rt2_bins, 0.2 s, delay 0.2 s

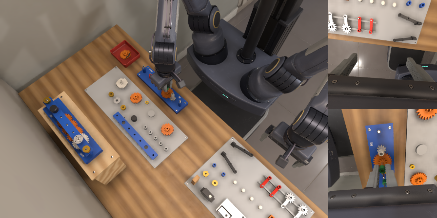R 390 -98 72, 0 0 -100, 100 -5 0, 13. L 342 355 170, 0 0 -100, 0 -100 0, 110. Base. Camera 723 279 990, -26 -32 -91, -71 70 -4

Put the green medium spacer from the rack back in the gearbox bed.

0 128 128 127 128 128 128 233 128 128 128 128 128 128 0 128 128 128
